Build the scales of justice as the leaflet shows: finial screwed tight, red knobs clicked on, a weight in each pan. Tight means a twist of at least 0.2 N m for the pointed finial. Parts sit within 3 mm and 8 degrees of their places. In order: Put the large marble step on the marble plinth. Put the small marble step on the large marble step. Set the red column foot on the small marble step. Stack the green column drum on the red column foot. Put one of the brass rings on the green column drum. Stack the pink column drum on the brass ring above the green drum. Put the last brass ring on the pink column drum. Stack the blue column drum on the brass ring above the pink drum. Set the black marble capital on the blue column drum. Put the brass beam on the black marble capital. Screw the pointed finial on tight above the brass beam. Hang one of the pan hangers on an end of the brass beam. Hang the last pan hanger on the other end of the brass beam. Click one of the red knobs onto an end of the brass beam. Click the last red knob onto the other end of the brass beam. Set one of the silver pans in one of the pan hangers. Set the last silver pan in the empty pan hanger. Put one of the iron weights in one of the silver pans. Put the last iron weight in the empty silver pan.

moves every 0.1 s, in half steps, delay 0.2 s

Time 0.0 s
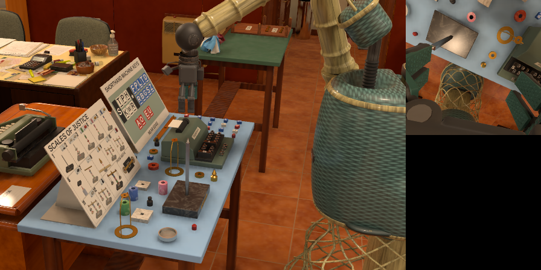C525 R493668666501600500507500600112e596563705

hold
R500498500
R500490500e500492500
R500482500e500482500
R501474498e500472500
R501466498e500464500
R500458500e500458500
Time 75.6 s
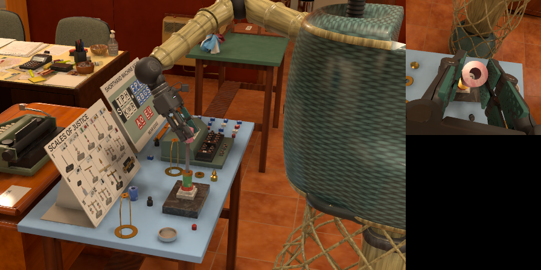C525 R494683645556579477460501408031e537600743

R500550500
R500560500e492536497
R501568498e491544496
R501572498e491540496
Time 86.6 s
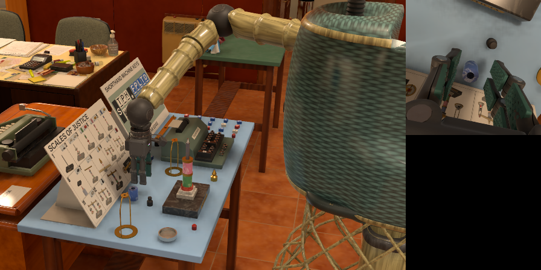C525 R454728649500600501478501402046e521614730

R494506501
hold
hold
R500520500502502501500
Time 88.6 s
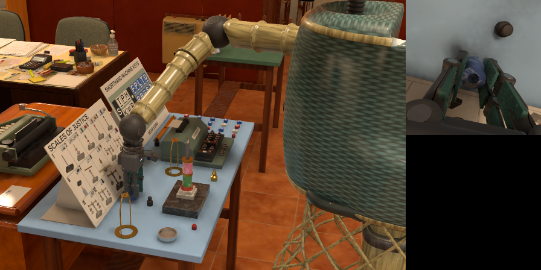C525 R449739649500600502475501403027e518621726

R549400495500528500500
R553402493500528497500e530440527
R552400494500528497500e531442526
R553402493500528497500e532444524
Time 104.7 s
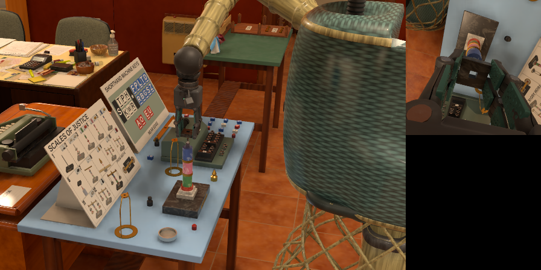C525 R494681644501600502403501525039e541576741

hold
R500510500
R499522502
R499528502499502502500
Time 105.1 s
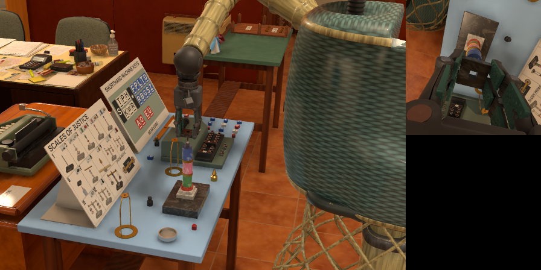C525 R494681644501600502403501525039e541576741

R498526499
R500526500e491520498
R500526500e491518498
R500526500e493518500
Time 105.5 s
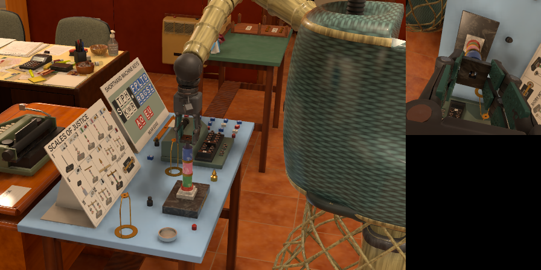C525 R493687644501600502403500525039e540578741

R501524498e494514501
Re497510500
hold
R500502500
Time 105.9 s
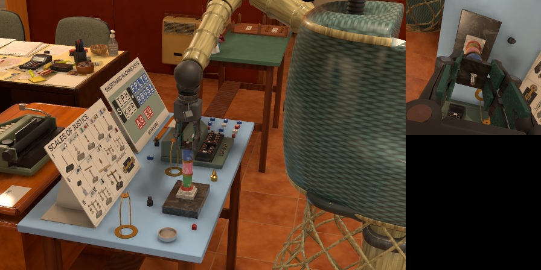C525 R494692644501600502403500525040e538582741

hold
R498502499500500500514
R498502499500500500509
hold
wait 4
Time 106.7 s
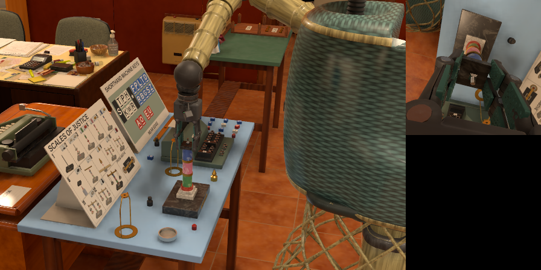C525 R494692644501600502403500525039e538583741

hold
R502496501
R500480510
R495466524
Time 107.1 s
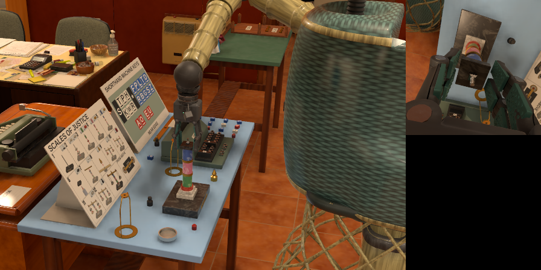C525 R493693644501600502403500525049e538583741

R489470554e550488533
R485484584e566500545
R482494604e575506549
R481500608e577510548
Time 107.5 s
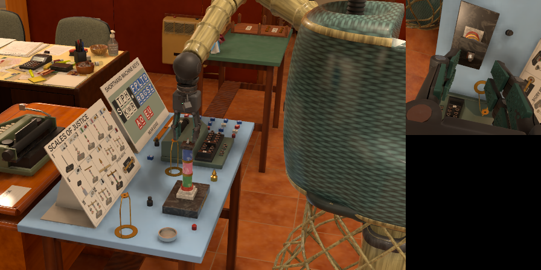C525 R492687652501600502403500525049e545580745

R481500608e573510540
R479500607e568506533
R478500609e564508531
R478500609e560510527
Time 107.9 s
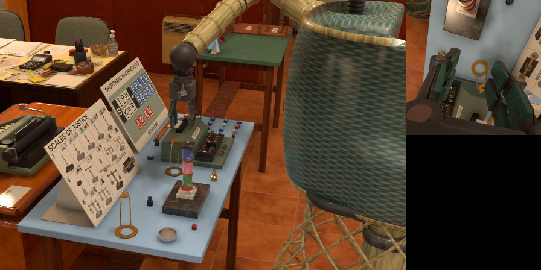C525 R488687676501600501403501525049e561582755

R478498609e556510525
R480498610e552510521
R481500608e542514517
R479500607e541512516
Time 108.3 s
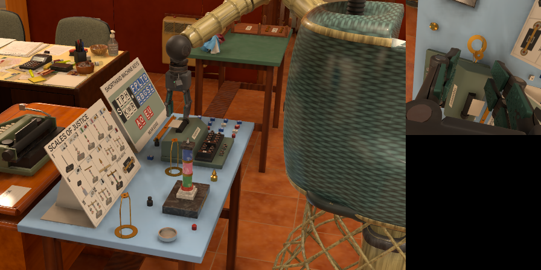C525 R484687699501600500403501525049e574584760

R479500607e533512512
R478500609e526510509
R478500609e520512507
R479500607e514512505
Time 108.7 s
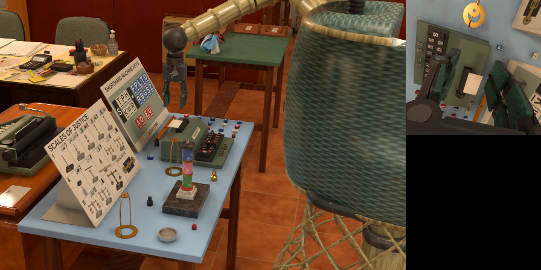C525 R481687723502600500403501525049e583587764

R479506607e509512504
R479518604e500514503
R481536598e493524502
R480552593
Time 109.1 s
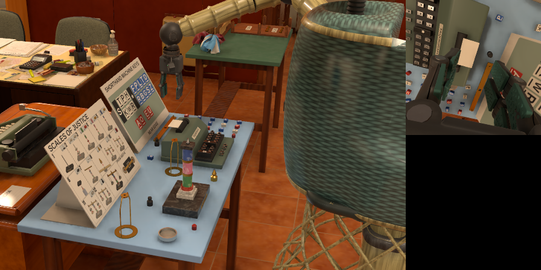C525 R477688747502600500403502525049e587590765

R483570582
R485580574
R486586565e472546497
R486588562e471552496
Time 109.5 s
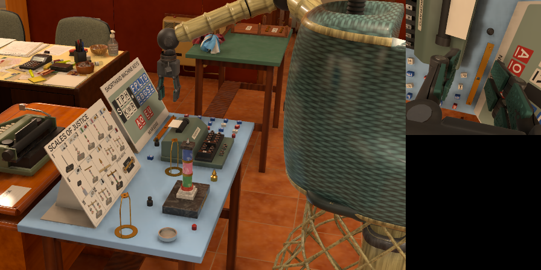C525 R473701767502600500403502525049e583595765

R487590563e468552493
R487590563e464554491
R487590560
R487586558
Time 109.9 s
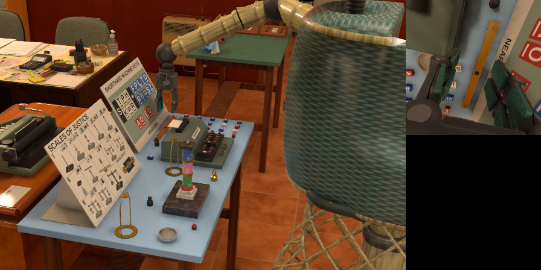C525 R471719781502600500403502525049e576606764

R488568546
R493550532
R496524515
hold
